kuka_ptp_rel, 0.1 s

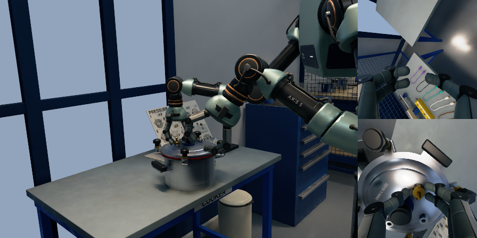R joints 35 -6 66 -5 -101 10, 596 -190 198, 0 -1 -100, 99 -13 0, 28, tips 0 -23 146, 12 21 146, -12 22 147. L joints -12 28 141 19 -90 21, 438 282 319, 58 0 -81, -81 0 -58, 25, tips 0 22 130, 12 -20 131, -12 -20 130. Torso joints 943. Base. Camera 322 1064 556, 20 -96 -20, -98 -20 -4

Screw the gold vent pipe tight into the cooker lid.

R: PTP_REL {A1 -0.07, A2 0.00, A3 0.11, A4 0.03, A5 -0.03, A6 -2.36}
R: GRIP(28.6)
L: PTP_REL {A1 -0.03, A2 0.08, A3 0.01, A4 0.04, A5 0.03, A6 0.06}
